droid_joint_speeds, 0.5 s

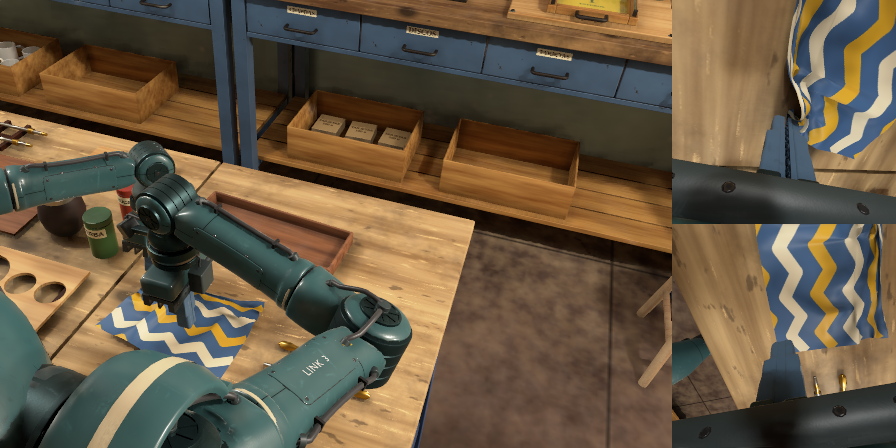R joints 67 18 -74 102 70 -102 -12, 406 -21 99, 0 0 -100, 100 1 0, 0. L joints 70 17 -78 59 78 -93 -48, 531 116 22, -20 0 -98, -98 -1 20, 2. Torso joints 388. Base. Camera -148 -415 816, 74 23 -63, 33 -94 4

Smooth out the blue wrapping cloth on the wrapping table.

[0.00, -0.08, -0.02, -0.07, -0.03, 0.02, 0.01, 1.00, 0.00, 0.00, 0.00, 0.00, 0.00, 0.00, 0.00, 1.00, 0.000, 0.000, 0.000, 0.000]
